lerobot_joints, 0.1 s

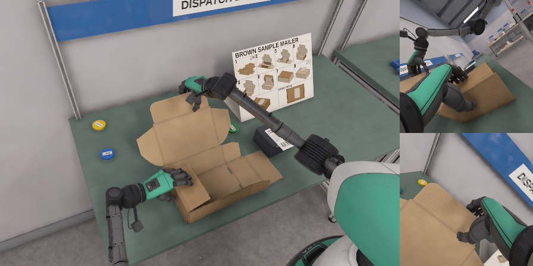R joints 67 8 -38 62 18 -69 28, 716 -80 1106, 23 1 -97, 97 4 23, 55, tips 15 12 125, 21 82 125, 4 81 126, -13 82 121, -27 84 109. L joints 47 34 -50 62 134 -76 -96, 496 82 958, -6 -67 -74, 7 73 -68, 64, tips 15 -7 124, 21 -86 126, 4 -86 126, -13 -87 121, -28 -89 109. Torso joints 339. Base. Camera 53 371 1834, 53 -41 -74, -55 -83 7
{"right_j1.pos": 67.2, "right_j2.pos": 8.3, "right_j3.pos": -38.2, "right_j4.pos": 62.5, "right_j5.pos": 17.9, "right_j6.pos": -68.8, "right_j7.pos": 28.4, "right_grip.pos": 57, "right_thumb_x.pos": 14.7, "right_thumb_y.pos": 11.7, "right_thumb_z.pos": 124.6, "right_index_x.pos": 21.1, "right_index_y.pos": 81.9, "right_index_z.pos": 125.3, "right_middle_x.pos": 4.4, "right_middle_y.pos": 81.5, "right_middle_z.pos": 125.6, "right_ring_x.pos": -12.7, "right_ring_y.pos": 82.4, "right_ring_z.pos": 121.5, "right_little_x.pos": -27.4, "right_little_y.pos": 84.4, "right_little_z.pos": 109.4, "left_j1.pos": 47.3, "left_j2.pos": 33.7, "left_j3.pos": -50.0, "left_j4.pos": 62.1, "left_j5.pos": 134.4, "left_j6.pos": -76.3, "left_j7.pos": -95.9, "left_grip.pos": 67, "left_thumb_x.pos": 14.9, "left_thumb_y.pos": -7.1, "left_thumb_z.pos": 124.2, "left_index_x.pos": 20.9, "left_index_y.pos": -86.4, "left_index_z.pos": 125.5, "left_middle_x.pos": 4.0, "left_middle_y.pos": -86.2, "left_middle_z.pos": 125.8, "left_ring_x.pos": -12.7, "left_ring_y.pos": -86.9, "left_ring_z.pos": 121.4, "left_little_x.pos": -28.0, "left_little_y.pos": -89.3, "left_little_z.pos": 109.2, "t1.pos": 339.4, "forward.pos": 0.0, "left.pos": 0.0, "turn_left.pos": 0.0}

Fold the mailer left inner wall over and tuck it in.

{"right_j1.pos": 66.7, "right_j2.pos": 9.0, "right_j3.pos": -38.0, "right_j4.pos": 67.0, "right_j5.pos": 18.0, "right_j6.pos": -74.7, "right_j7.pos": 29.8, "right_grip.pos": 57, "right_thumb_x.pos": 14.9, "right_thumb_y.pos": 12.1, "right_thumb_z.pos": 124.6, "right_index_x.pos": 21.2, "right_index_y.pos": 81.3, "right_index_z.pos": 125.4, "right_middle_x.pos": 4.4, "right_middle_y.pos": 81.6, "right_middle_z.pos": 125.6, "right_ring_x.pos": -12.7, "right_ring_y.pos": 81.7, "right_ring_z.pos": 121.4, "right_little_x.pos": -27.3, "right_little_y.pos": 84.5, "right_little_z.pos": 109.4, "left_j1.pos": 47.4, "left_j2.pos": 33.6, "left_j3.pos": -50.2, "left_j4.pos": 62.0, "left_j5.pos": 134.0, "left_j6.pos": -76.1, "left_j7.pos": -95.7, "left_grip.pos": 65, "left_thumb_x.pos": 14.8, "left_thumb_y.pos": -7.4, "left_thumb_z.pos": 124.2, "left_index_x.pos": 20.9, "left_index_y.pos": -85.8, "left_index_z.pos": 125.7, "left_middle_x.pos": 3.9, "left_middle_y.pos": -83.4, "left_middle_z.pos": 126.1, "left_ring_x.pos": -12.7, "left_ring_y.pos": -86.7, "left_ring_z.pos": 121.4, "left_little_x.pos": -27.8, "left_little_y.pos": -88.6, "left_little_z.pos": 109.4, "t1.pos": 339.3, "forward.pos": 0.0, "left.pos": 0.0, "turn_left.pos": 0.0}
